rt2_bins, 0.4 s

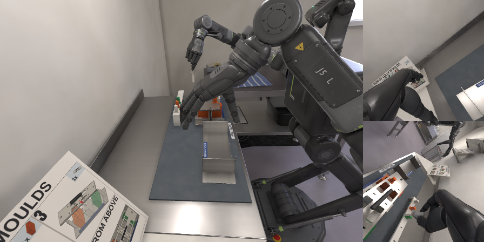R 542 -196 260, 35 1 -94, 0 100 1, 2, tips 15 33 124, 16 56 126, 7 44 65, -10 42 58, -22 41 52. L 479 380 302, 0 0 -100, -100 0 0, 96, tips 15 12 123, 21 -106 124, 4 -106 125, -13 -107 122, -28 -104 102. Base. Camera 501 747 534, 11 -84 -54, -99 -8 -8

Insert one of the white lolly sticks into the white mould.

0 66 136 117 130 128 128 255 128 128 128 128 128 128 128 128 128 128 128 128 128 128 128 128 128 128 128 128 128 0 128 128 128 128 128 128 128 128 128 128 128 128 128 128 128 128 128 128
